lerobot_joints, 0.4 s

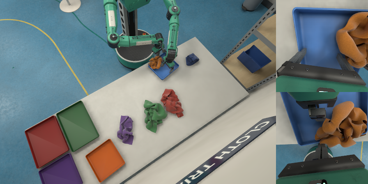R joints 77 29 -92 97 71 -81 63, 595 -85 809, 12 1 -99, 13 -99 0, 2. L joints 79 -14 -92 25 84 -80 -50, 743 -84 796, 0 -1 -100, -100 -1 0, 108. Torso joints 587. Base. Camera 1210 -665 2015, -31 17 -94, 52 85 -1
{"right_j1.pos": 76.9, "right_j2.pos": 28.6, "right_j3.pos": -91.8, "right_j4.pos": 97.3, "right_j5.pos": 71.1, "right_j6.pos": -80.6, "right_j7.pos": 62.9, "right_grip.pos": 2, "left_j1.pos": 78.6, "left_j2.pos": -13.7, "left_j3.pos": -91.8, "left_j4.pos": 25.4, "left_j5.pos": 84.5, "left_j6.pos": -80.0, "left_j7.pos": -49.8, "left_grip.pos": 98, "t1.pos": 586.6, "forward.pos": 0.0, "left.pos": 0.0, "turn_left.pos": 0.0}

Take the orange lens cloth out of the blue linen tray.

{"right_j1.pos": 77.5, "right_j2.pos": 28.8, "right_j3.pos": -91.5, "right_j4.pos": 98.3, "right_j5.pos": 71.2, "right_j6.pos": -81.0, "right_j7.pos": 63.4, "right_grip.pos": 0, "left_j1.pos": 77.4, "left_j2.pos": -12.1, "left_j3.pos": -93.6, "left_j4.pos": 29.1, "left_j5.pos": 81.9, "left_j6.pos": -75.6, "left_j7.pos": -46.9, "left_grip.pos": 98, "t1.pos": 585.0, "forward.pos": 0.0, "left.pos": 0.0, "turn_left.pos": 0.0}
